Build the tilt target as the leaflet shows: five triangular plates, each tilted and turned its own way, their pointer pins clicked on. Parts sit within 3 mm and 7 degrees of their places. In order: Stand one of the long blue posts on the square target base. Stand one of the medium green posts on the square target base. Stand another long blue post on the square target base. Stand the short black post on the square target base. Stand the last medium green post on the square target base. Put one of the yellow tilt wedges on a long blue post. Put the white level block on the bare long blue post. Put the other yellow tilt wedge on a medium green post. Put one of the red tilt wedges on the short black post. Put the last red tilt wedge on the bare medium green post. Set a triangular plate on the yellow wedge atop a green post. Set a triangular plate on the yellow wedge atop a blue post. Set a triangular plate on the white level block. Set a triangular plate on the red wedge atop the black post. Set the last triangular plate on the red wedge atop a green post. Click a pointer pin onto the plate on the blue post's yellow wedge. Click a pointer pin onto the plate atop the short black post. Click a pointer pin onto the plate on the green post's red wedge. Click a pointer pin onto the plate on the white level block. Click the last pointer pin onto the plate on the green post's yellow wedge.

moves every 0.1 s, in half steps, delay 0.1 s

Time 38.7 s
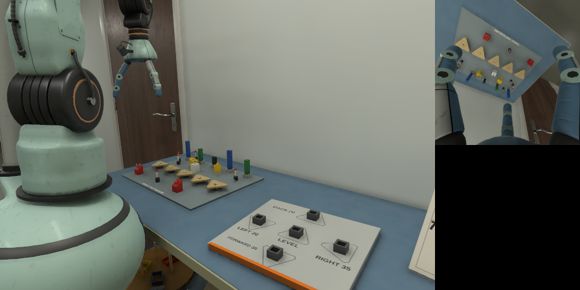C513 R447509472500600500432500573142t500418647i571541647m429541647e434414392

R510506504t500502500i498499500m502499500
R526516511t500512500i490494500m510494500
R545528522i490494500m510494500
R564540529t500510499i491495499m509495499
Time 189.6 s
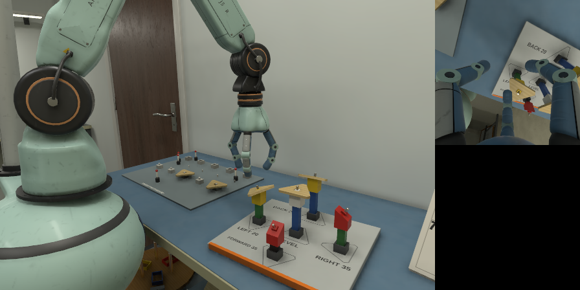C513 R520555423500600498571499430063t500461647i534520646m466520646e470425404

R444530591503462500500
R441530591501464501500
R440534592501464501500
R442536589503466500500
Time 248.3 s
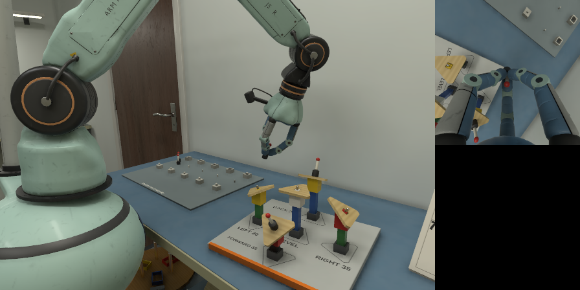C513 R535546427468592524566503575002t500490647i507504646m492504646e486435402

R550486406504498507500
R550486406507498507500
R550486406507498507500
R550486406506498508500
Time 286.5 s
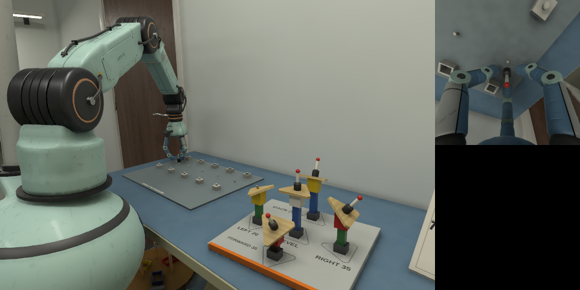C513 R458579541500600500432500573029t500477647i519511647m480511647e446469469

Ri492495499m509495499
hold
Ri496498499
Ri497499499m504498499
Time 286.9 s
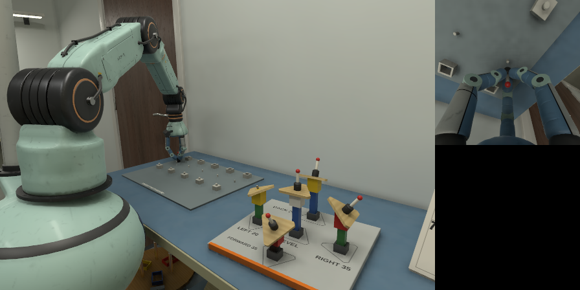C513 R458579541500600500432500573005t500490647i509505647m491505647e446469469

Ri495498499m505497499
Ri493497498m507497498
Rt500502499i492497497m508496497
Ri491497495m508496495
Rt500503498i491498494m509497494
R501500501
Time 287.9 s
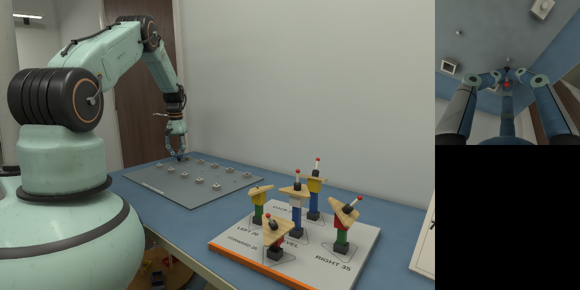C513 R458576541500600500432500573002t500490646i507504646m493504647e446467469

R515460462
R529470439499500499500
R539476418496498496500
R545482406494498494500
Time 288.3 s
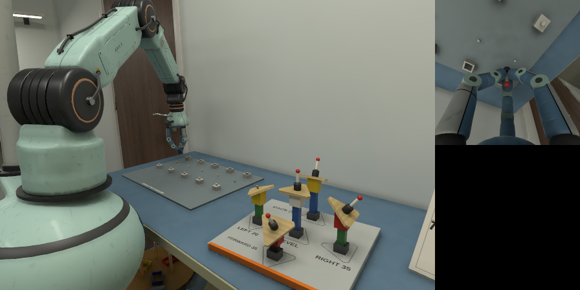C513 R462568534501600500432500573002t500490646i507504646m493504647e448457463

R545484404494498494500
R543484405493498496500
R542482404493496493500
R542484404493496493500
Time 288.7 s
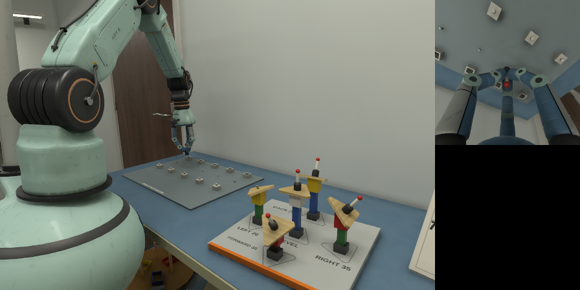C513 R471564513504600497431505572002t500490646i507504646m493504647e451444452

R543486405493498493500
R548486406493498493500
R546486405493496493500
R545486404491496494500
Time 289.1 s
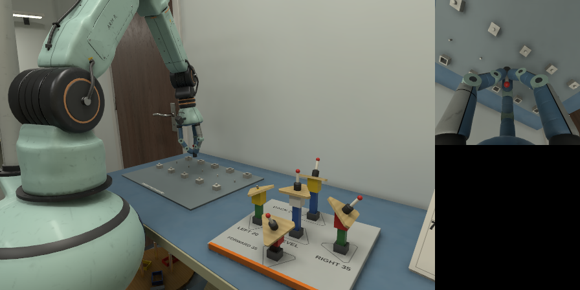C513 R481561492509599493429512570002t500490646i507504646m493504647e454435440

R543488405491498494500
R545488406493498493500
R546488405493498493500
R545486404493496493500
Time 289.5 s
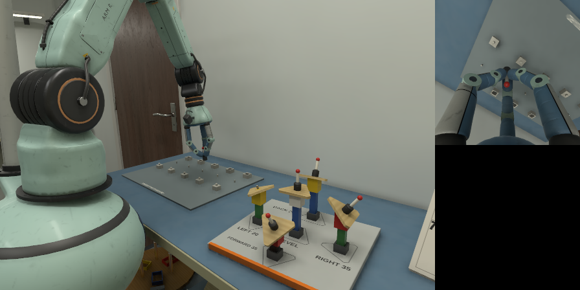C513 R491558471514598489428518567002t500490646i507504646m493504647e456429430

R545486404493496493500
R543484405493498493500
R542484404493498493500
R543484402493498493500
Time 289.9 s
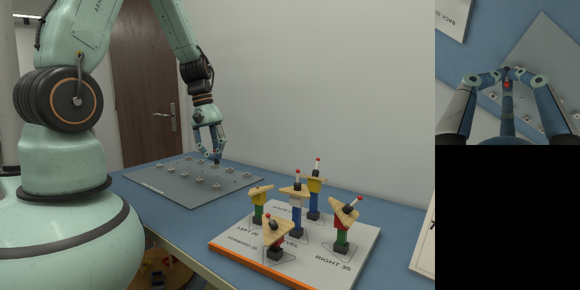C513 R500555450518597485428523565002t500489646i507504646m493504647e457424419

R543484402493498493500
R542484404493498493500
R543486405493498493500
R543488405493498493500
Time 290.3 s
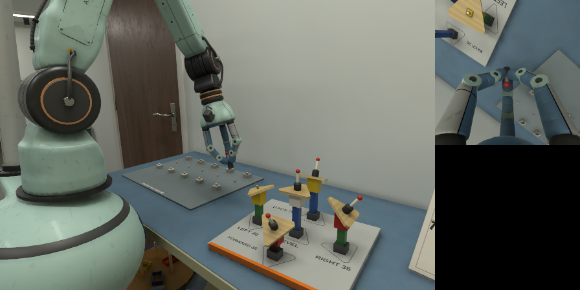C513 R509552428523596482428529563002t500489646i507504646m493504647e456420408

R541494414493498496500
R538500422494498497500
R529510448
R521518470497500497500
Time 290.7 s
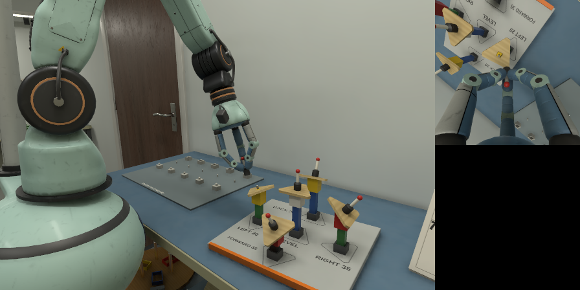C513 R517550409526594479427533560002t500489646i507504646m493504647e457419402

R511514489
hold
hold
hold
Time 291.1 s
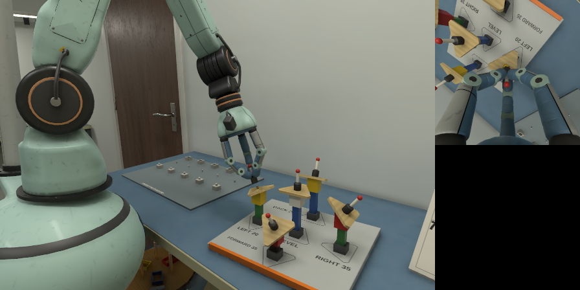C513 R520553405527594478428534560002t500489646i507504646m493504647e460420402

R503502503
R504506504
R504506504
R503506500
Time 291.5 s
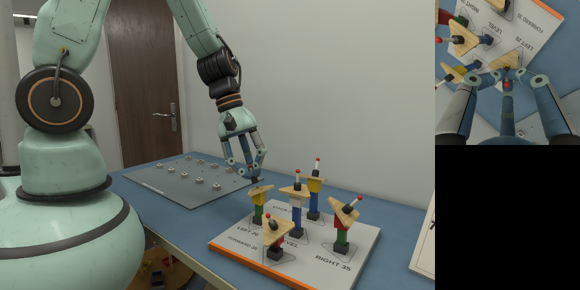C513 R520554406527594478428535560002t500489646i507504646m493504647e461421402

hold
R500502500
R500500500501500499500
hold
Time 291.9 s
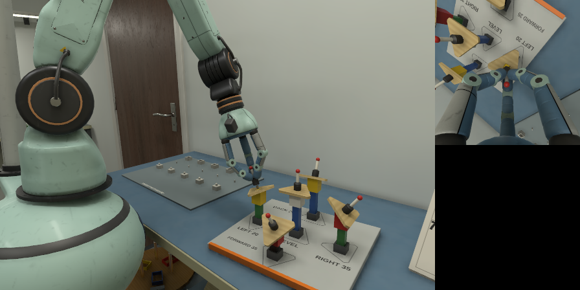C513 R520554406527594478428535560002t500489646i507504646m493504647e462421403

hold
R501502499
R501504499501500501500
R501506499
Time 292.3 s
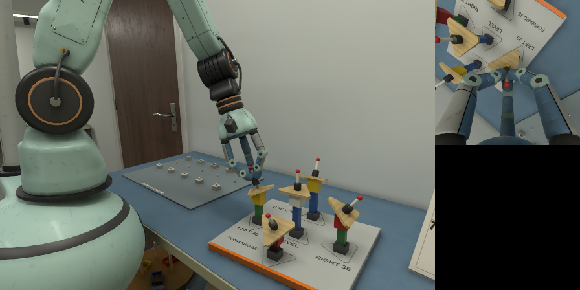C513 R521555406527594478428535560002t500489646i507504646m493504647e462421403

R503506497
Rt500501501i500499501m500499500
Rt500502501
Ri500499501
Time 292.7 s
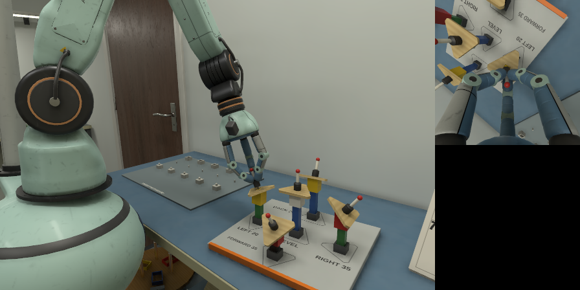C513 R521555405527594479428534560002t500489647i507504646m493504647e463422403

Rt500503499i498498500m502498499
Ri497498499m503497499
R504506499503500503500t500503498i496497498m504496498
R508508494504500507500
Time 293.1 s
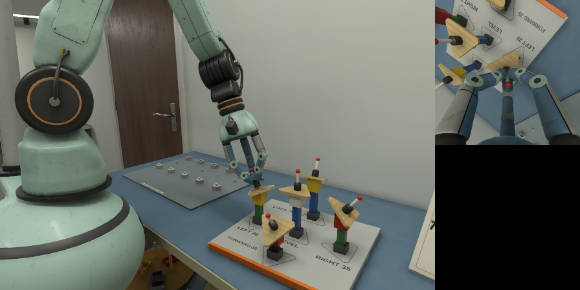C513 R521555405527594479428534560003t500490647i508504648m492505647e463421402

R510508493506500508500
R510512493506500508500t500500499i499500498m502499498
R508514494506500506500i499500497m503499497
R507514493i499500497
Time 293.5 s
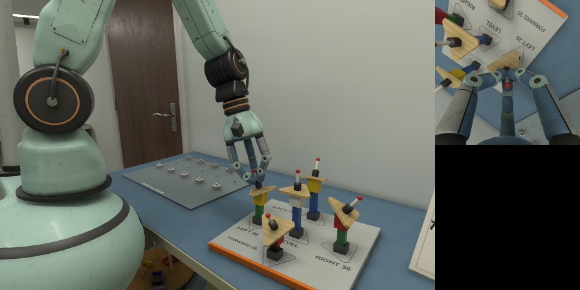C513 R522556404522596483426528561002t500490647i507504647m492504647e465422401

R504510496501500501500t500501500i498499497m504498497
R503510497t500501502i497498499m505497499
Ri496497500m505496499
R500510497
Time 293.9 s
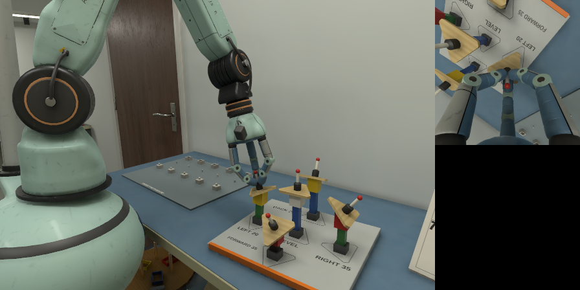C513 R523557404521596484426526562003t500491646i508505645m493505646e466423401

R497510500496500499500t500499500i498498501m500498500
R494506503493500493500i498497501m501497500
R493504507491500492500t500499499i497497501m501496500
R493500507493500493500t500501498i497498500m502496499
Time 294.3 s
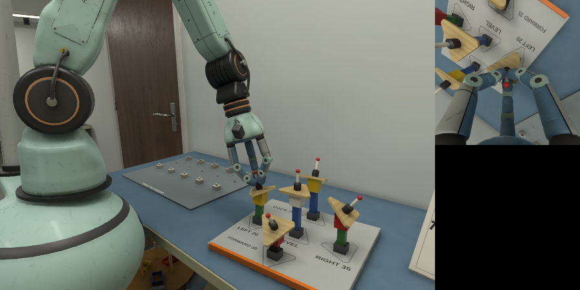C513 R522557404524595482427530561003t500489647i507504647m492504647e465422402

R494498506t500504497i497499499m503498498
R497496503t500507497i497501497m505499497
hold
R500498500
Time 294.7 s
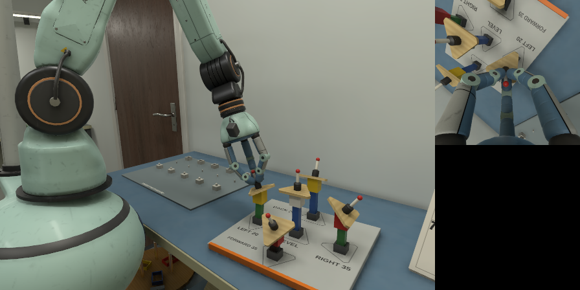C513 R521556405526594479428534560003t500488646i507503648m492503647e464422403

Rt500501501i500500499m501500499
Ri500499499m502499498
Ri499498499m503498498
Ri498497498m504496497
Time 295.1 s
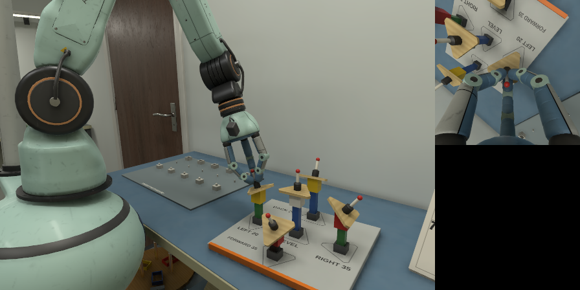C513 R521556405526594479428534560004t500490647i508505647m492505647e464422403

Rt500502499i497496498m505495497
R501502499t500503498i496496498m506495497
R501506499
R501506499
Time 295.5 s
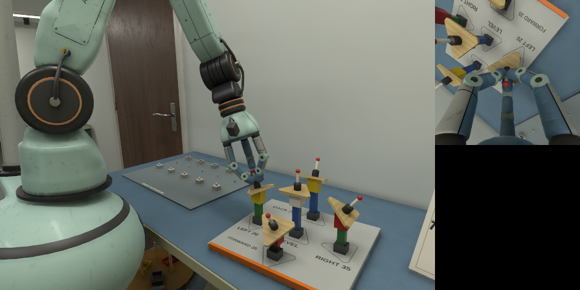C513 R521556405527594479428534560003t500489647i508503646m492504647e464422403

hold
Rt500502499i499502500m501501500
Rt500503499i498503500
hold
